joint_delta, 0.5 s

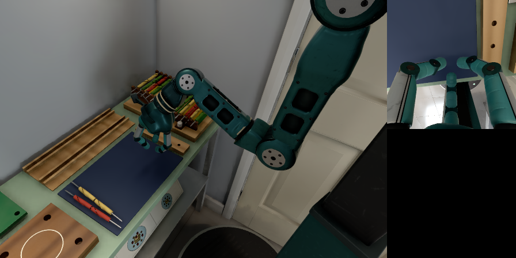R joints -22 -6 120 30 -81 131, 365 172 80, 13 4 -99, -28 -96 -7, 22, tips 0 -19 152, 17 10 153, -17 10 152. Torso joints 717. Base. Camera -108 453 653, 54 -50 -67, -60 -79 10

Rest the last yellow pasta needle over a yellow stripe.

R295669280533454441501t500500500i500499500m500500500 B500500500
